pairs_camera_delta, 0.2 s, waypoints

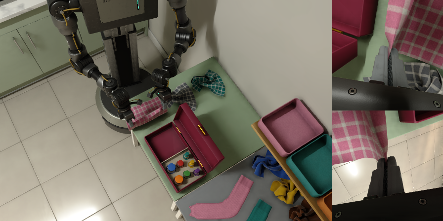R -191 75 1766, 18 69 70, 48 55 -68, 3. L -11 -22 1813, 9 74 67, -48 -55 68, 3. Base. Camera 1753, 3 -40 -91

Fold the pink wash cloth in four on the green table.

R: position x=-6 y=-8 z=+6 rotation rx=-1.0 ry=+0.7 rz=-0.3 grip=-1 | L: position x=-6 y=-8 z=+6 rotation rx=-1.3 ry=+0.1 rz=+0.5 grip=+3 | base forward=+0 left=+0 turn_left=+0.0
